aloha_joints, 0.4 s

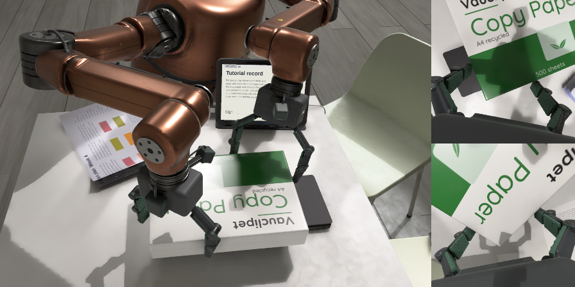R joints -18 110 44 90 109 -95 -90, 567 -636 73, -1 2 -100, 99 15 -1, 138. L joints 128 0 -68 59 98 -76 6, 606 -390 80, 5 -34 -94, -99 -16 1, 138. Torso joints 106. Camera 885 -934 727, -44 58 -69, 79 61 1
[2.239, 0.004, -1.188, 1.028, 1.705, -1.335, 0.113, 1.00, -0.318, 1.921, 0.760, 1.563, 1.906, -1.652, -1.566, 1.00, 0.106]

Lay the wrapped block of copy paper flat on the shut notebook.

[2.216, 0.109, -1.201, 1.025, 1.738, -1.437, 0.011, 1.00, -0.436, 2.156, 0.797, 1.552, 2.082, -1.502, -1.468, 1.00, 0.106]
